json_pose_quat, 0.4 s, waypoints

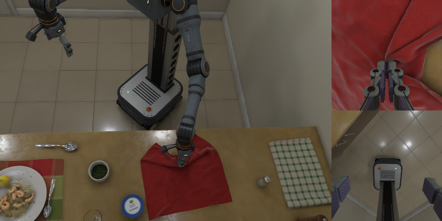R 607 27 406, 0 0 -100, 0 -100 0, 106. L 528 647 52, 18 21 -96, -57 -77 -28, 2. Camera 918 759 1295, -39 -24 -89, -66 75 8
{"right": {"position": [0.607, 0.027, 0.406], "rotation": [0.001, 1.000, 0.000, -0.001], "gripper": 0.106}, "left": {"position": [0.528, 0.647, 0.052], "rotation": [0.131, -0.939, 0.312, -0.054], "gripper": 0.002}}

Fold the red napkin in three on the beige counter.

{"left": {"position": [0.533, 0.655, 0.035], "rotation": [0.149, -0.937, 0.311, -0.063], "gripper": 0.004}}
